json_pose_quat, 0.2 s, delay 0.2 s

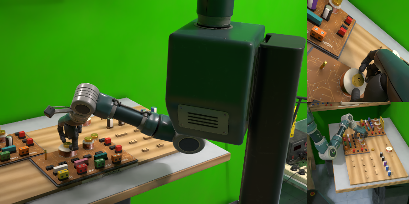R 522 -200 43, 0 -1 -100, 79 -61 0, 22, tips 14 21 107, 17 73 108, 6 43 69, -10 40 61, -22 41 54. Base. Camera -150 931 705, 31 -88 -36, -94 -35 4
{"arm": {"position": [0.522, -0.200, 0.043], "rotation": [0.002, 0.897, 0.442, -0.001], "gripper": 0.022, "thumb": [0.014, 0.021, 0.107], "index": [0.017, 0.073, 0.108], "middle": [0.006, 0.043, 0.069], "ring": [-0.010, 0.040, 0.061], "little": [-0.022, 0.041, 0.054]}, "base": [0.000, 0.000, 0.000]}

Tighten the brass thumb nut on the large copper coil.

{"arm": {"position": [0.523, -0.201, 0.043], "rotation": [0.002, 0.819, 0.573, 0.001], "thumb": [0.016, 0.021, 0.107], "index": [0.017, 0.073, 0.107], "middle": [0.006, 0.044, 0.074], "ring": [-0.010, 0.040, 0.064], "little": [-0.021, 0.040, 0.058]}}
